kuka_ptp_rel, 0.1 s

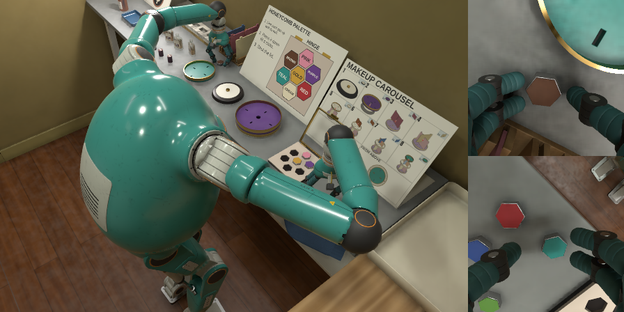R joints 52 83 -39 128 85 -87 -80, 364 -298 857, -2 2 -100, -73 68 4, 43, tips 0 -31 146, 12 29 147, -12 29 147. L joints 68 74 -54 61 -92 80 124, 542 518 817, 1 -1 -100, -53 85 -1, 36, tips 0 27 146, 12 -26 147, -12 -26 146. Torso joints 441. Base. Camera -300 -773 1850, 39 56 -73, 81 -58 -1

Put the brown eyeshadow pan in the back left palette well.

R: GRIP(42.7)
L: GRIP(27.1)
L: SET_thumb({thumb_x 0.0, thumb_y -1.0, thumb_z 0.0})
L: SET_middle({middle_x 0.0, middle_y 1.0, middle_z 0.0})
